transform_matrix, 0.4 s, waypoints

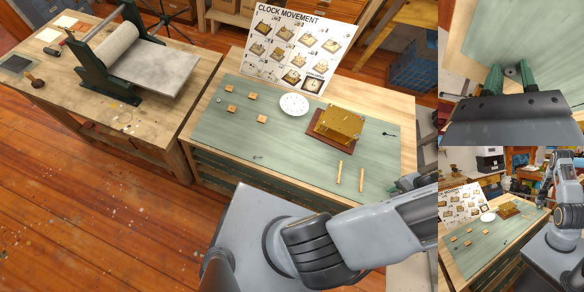R 390 -356 23, 0 0 -100, 64 77 0, 34. Base. Camera -3 191 729, 40 17 -90, 39 -92 0
matrix: -0.766 0.642 -0.003 0.390 0.642 0.766 0.000 -0.356 0.002 -0.002 -1.000 0.023; gripper: 0.034
base: 0.000 0.000 0.000

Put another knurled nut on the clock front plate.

matrix: -0.756 0.654 -0.001 0.390 0.654 0.756 -0.001 -0.356 0.001 -0.001 -1.000 0.023; gripper: 0.000
